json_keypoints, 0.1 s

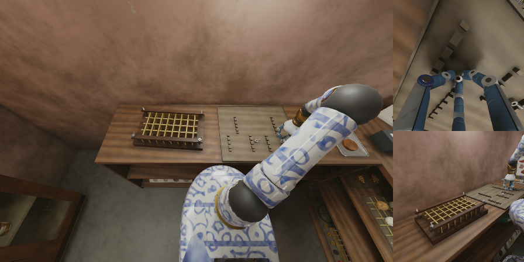R 417 -354 23, 0 0 -100, -9 100 0, 14, tips 0 -16 147, 13 8 147, -12 8 147. Base. Head 0 57. Camera 9 151 728, 54 0 -84, 0 -100 0
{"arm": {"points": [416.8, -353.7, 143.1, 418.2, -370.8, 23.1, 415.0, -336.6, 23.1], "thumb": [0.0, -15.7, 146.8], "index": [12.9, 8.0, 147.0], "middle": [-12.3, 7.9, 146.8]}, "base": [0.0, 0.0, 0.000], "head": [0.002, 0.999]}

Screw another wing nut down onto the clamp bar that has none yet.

{"arm": {"points": [416.8, -353.9, 142.3, 417.6, -364.0, 22.4, 415.8, -344.0, 22.3], "thumb": [0.0, -0.8, 139.8], "index": [-1.1, -1.0, 138.0], "middle": [4.7, -4.1, 136.8]}, "head": [0.003, 0.999]}
